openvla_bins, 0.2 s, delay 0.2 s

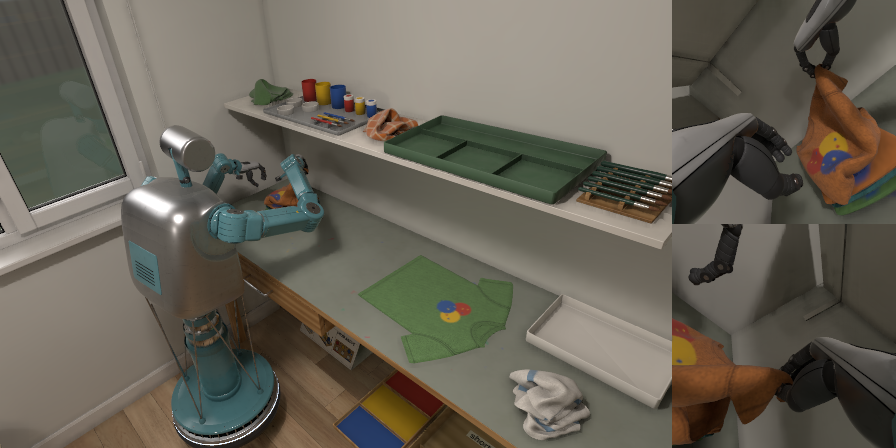R -143 -234 2057, 34 45 83, -16 -84 52, 0, tips 13 46 121, 21 57 125, 3 57 124. L -348 -197 2092, 31 64 70, -59 71 -39, 30, tips 15 -24 124, 21 -69 126, 4 -69 125. Base. Camera 1875, -9 -85 -52

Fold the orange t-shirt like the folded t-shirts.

118 129 110 138 127 143 0 128 128 128 128 128 128 128 128 128 128 128 128 128 128 128 80 128 128 128 128 128 128 128 128 128 128 128 128
